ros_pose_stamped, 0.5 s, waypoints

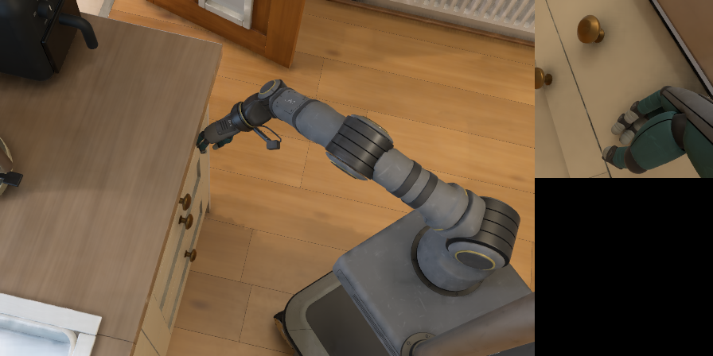R 553 244 19, 16 16 -97, 24 95 19, 14, tips 13 26 105, 18 53 106, 3 52 105. Camera 32 542 1249, 29 -27 -92, -54 -84 8
pose: {position: {x: 0.5530, y: 0.2439, z: 0.0187}, orientation: {x: 0.130, y: 0.985, z: 0.090, w: 0.070}}
gripper: {position: 0.0139}
thumb: {thumb_x: 0.0127, thumb_y: 0.0258, thumb_z: 0.1046}
index: {index_x: 0.0180, index_y: 0.0531, index_z: 0.1056}
middle: {middle_x: 0.0034, middle_y: 0.0516, middle_z: 0.1051}

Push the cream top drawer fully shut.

pose: {position: {x: 0.5595, y: 0.2497, z: 0.0184}, orientation: {x: 0.130, y: 0.985, z: 0.087, w: 0.069}}
gripper: {position: 0.0152}
thumb: {thumb_x: 0.0126, thumb_y: 0.0250, thumb_z: 0.1046}
index: {index_x: 0.0180, index_y: 0.0532, index_z: 0.1052}
middle: {middle_x: 0.0033, middle_y: 0.0533, middle_z: 0.1054}
